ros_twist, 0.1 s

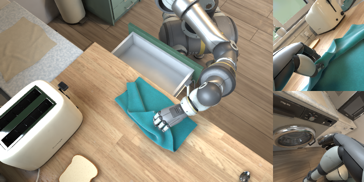R 550 23 910, 0 0 -100, 100 0 0, 81, tips 13 -10 103, 18 89 104, 3 89 105, -11 90 102, -24 88 86. L 403 739 955, 34 10 -93, -90 -26 -36, 0, tips 16 -40 101, 19 -52 106, 4 -48 104, -11 -44 102, -23 -45 92. Camera 481 965 1696, -1 -43 -90, -99 9 -4

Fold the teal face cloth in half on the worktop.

right_twist: {linear: {x: 0.000, y: 0.000, z: 0.000}, angular: {x: 0.00, y: 0.00, z: 0.00}}
right_gripper: {position: 0.081}
right_thumb: {thumb_x: 0.000, thumb_y: 0.000, thumb_z: 0.000}
right_index: {index_x: 0.000, index_y: 0.000, index_z: 0.000}
right_middle: {middle_x: 0.000, middle_y: 0.000, middle_z: 0.000}
right_ring: {ring_x: 0.000, ring_y: 0.000, ring_z: 0.000}
right_little: {little_x: 0.000, little_y: 0.000, little_z: 0.000}
left_twist: {linear: {x: -0.071, y: -0.001, z: -0.018}, angular: {x: 0.07, y: -0.14, z: -0.23}}
left_gripper: {position: 0.000}
left_thumb: {thumb_x: 0.000, thumb_y: 0.000, thumb_z: 0.000}
left_index: {index_x: 0.000, index_y: 0.000, index_z: 0.000}
left_middle: {middle_x: 0.000, middle_y: 0.000, middle_z: 0.000}
left_ring: {ring_x: 0.000, ring_y: 0.000, ring_z: 0.000}
left_little: {little_x: 0.000, little_y: 0.000, little_z: 0.000}
